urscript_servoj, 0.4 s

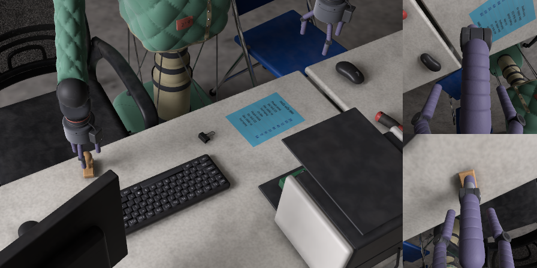R joints 37 47 8 65 -21 50 -25, 539 -558 75, 0 0 -100, 0 -100 0, 60. L joints -8 41 4 72 -22 67 18, 636 137 288, 0 0 -100, 0 -100 0, 102. Torso joints 230. Camera 1479 -790 1265, -55 35 -76, 50 87 4
servoj([0.6409, 0.8198, 0.1400, 1.1326, -0.3630, 0.8661, -0.4310]) # right
rq_move(105) # right
servoj([-0.1473, 0.7236, 0.0655, 1.2569, -0.3772, 1.1741, 0.3079]) # left
rq_move(0) # left
set_torso([0.230])

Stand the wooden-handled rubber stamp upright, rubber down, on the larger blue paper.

servoj([0.6551, 0.8652, 0.1496, 1.1056, -0.3699, 0.8347, -0.4323]) # right
